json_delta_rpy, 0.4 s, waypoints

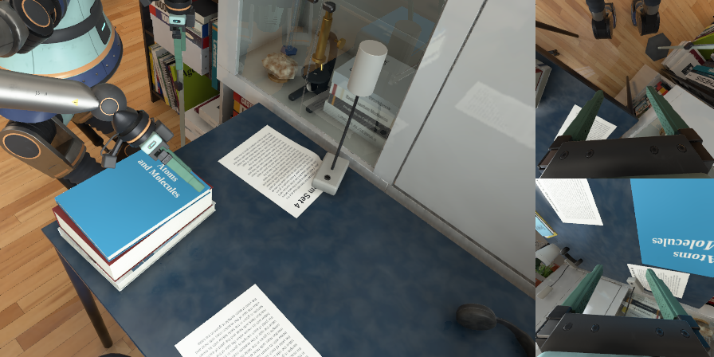R 419 -474 939, 65 -8 -76, -38 83 -42, 80. L 347 -23 927, 0 0 -100, 0 100 0, 80. Camera 494 -1076 1647, 9 65 -75, 99 -2 11

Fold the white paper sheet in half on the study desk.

{"right": {"position": {"x": 73.2, "y": -3.4, "z": 41.3}, "rotation": {"roll": -31.5, "pitch": -14.4, "yaw": 31.9}}, "left": {"position": {"x": 0.1, "y": -0.1, "z": -0.5}}}
